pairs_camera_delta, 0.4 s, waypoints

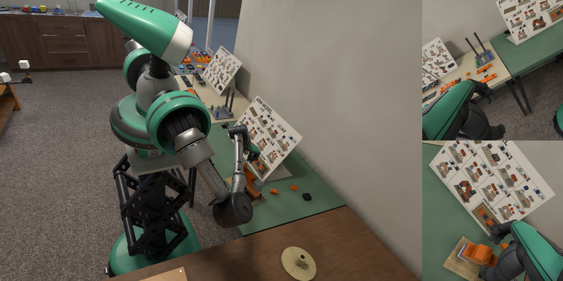R 154 98 1121, -14 84 53, 80 -22 56, 51, tips 15 14 124, 24 79 125, 6 79 125, -10 40 66, -22 39 59. L -345 -229 1460, -1 87 49, -91 19 -37, 50, tips 15 -14 124, 24 -79 125, 7 -79 125, -10 -40 66, -21 -39 59. Base. Camera 884, 11 -79 -60

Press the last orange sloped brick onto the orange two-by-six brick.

R: position x=+17 y=-10 z=-20 rotation rx=+1.2 ry=-5.5 rz=-5.0 thumb thumb_x=-1 thumb_y=+0 thumb_z=+0 index index_x=+0 index_y=+0 index_z=+0 middle middle_x=+0 middle_y=+0 middle_z=+0 ring ring_x=+0 ring_y=+0 ring_z=-1 little little_x=+0 little_y=+0 little_z=+0 | L: position x=+0 y=+0 z=+0 grip=+1 thumb thumb_x=+0 thumb_y=+0 thumb_z=+0 ring ring_x=+0 ring_y=+0 ring_z=-1 little little_x=+0 little_y=+0 little_z=+0 | base forward=+0 left=+0 turn_left=+0.0
